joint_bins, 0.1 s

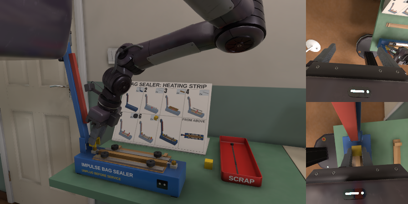R joints 66 33 -96 109 -52 -17 66, 364 27 109, 1 42 -91, 100 -2 0, 23. L joints 139 44 -132 97 -82 32 132, 494 289 401, 0 0 -100, 0 -100 0, 110. Torso joints 832. Base. Camera -130 -349 341, 92 33 -18, 34 -94 0

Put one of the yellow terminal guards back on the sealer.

128 128 128 127 129 128 127 40 128 128 128 128 128 128 128 255 128 128 128 128
